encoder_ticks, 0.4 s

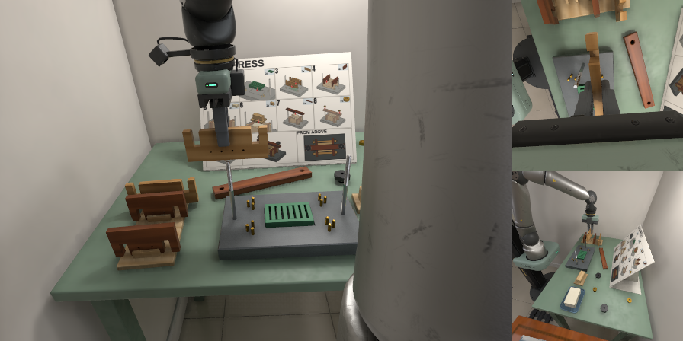R joints 20 12 45 104 -9 68 -61, 459 146 950, 0 0 -100, 100 -2 0, 11. Torso joints 355. Base. Camera -23 82 1156, 87 2 -50, -1 -100 -6
2271,2182,2554,3226,1946,2822,1348,11,355,0,0,2048

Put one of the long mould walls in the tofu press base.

2354,2141,2519,3262,1980,2812,1223,0,355,0,0,2048
